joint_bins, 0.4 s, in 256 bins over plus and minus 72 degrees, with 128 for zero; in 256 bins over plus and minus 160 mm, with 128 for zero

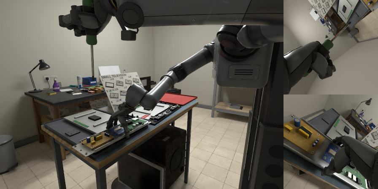R joints 64 -7 -82 61 29 -83 107, 537 202 35, -4 5 -100, 95 -31 -6, 96, tips 17 -5 123, 30 113 119, 6 113 121, -19 114 117. L joints 121 144 -122 116 -44 21 39, 515 493 453, 88 45 -12, -44 89 13, 0, tips 23 -35 94, 25 -44 66, 6 -39 66, -13 -38 60. Torso joints 736. Base. Camera 195 796 370, 34 -91 -22, -94 -35 -1

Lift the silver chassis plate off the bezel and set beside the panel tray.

132 128 122 126 134 132 132 228 128 128 128 128 128 128 128 128 128 127 129 128 128 128 129 128 128 128 128 0 128 128 128 128 128 128 128 128 128 128 128 128 127 128 128 128
